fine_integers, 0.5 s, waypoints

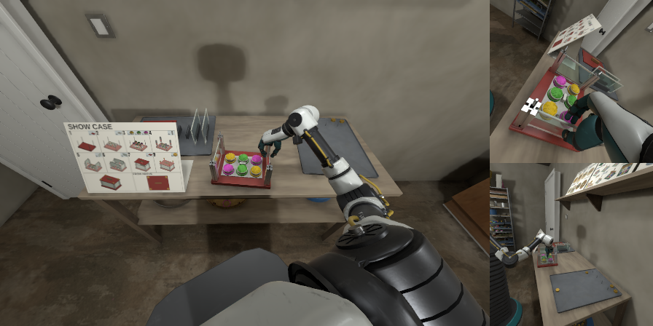R 471 -362 122, -2 1 -100, 66 75 0, 17, tips 15 31 125, 24 62 125, 6 62 126, -10 41 64, -22 40 57. Base. Camera 76 -41 637, 58 -30 -76, -45 -89 1
47074,-36173,12230,-10987,-29235,-89,1657,1528,3082,12476,2357,6233,12548,617,6244,12555,-1028,4087,6403,-2201,3967,5690,0,0,0

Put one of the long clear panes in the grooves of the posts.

49767,-38322,17926,-10789,-29313,-116,2426,1521,2681,12470,2359,6647,12521,617,6543,12555,-1028,3986,6614,-2104,3969,5933,-1,0,1
